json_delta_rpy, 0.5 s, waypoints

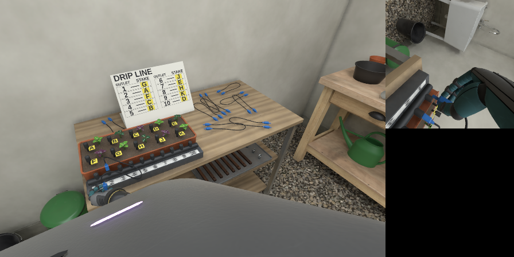R 478 228 954, 88 -14 -45, 14 99 -2, 8, tips 13 27 104, 18 47 106, 3 48 105. Base. Camera -14 125 1544, 71 -32 -63, -41 -91 0

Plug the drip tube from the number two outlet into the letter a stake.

{"arm": {"position": {"x": -0.2, "y": -0.3, "z": 46.5}, "grip": 0.00, "thumb": {"thumb_x": 2.2, "thumb_y": 16.8, "thumb_z": -6.0}, "index": {"index_x": -1.3, "index_y": -11.9, "index_z": -4.9}, "middle": {"middle_x": 0.4, "middle_y": -4.9, "middle_z": -2.1}}, "base": {"forward": -0.2, "left": 0.1, "turn_left": 0.0}}
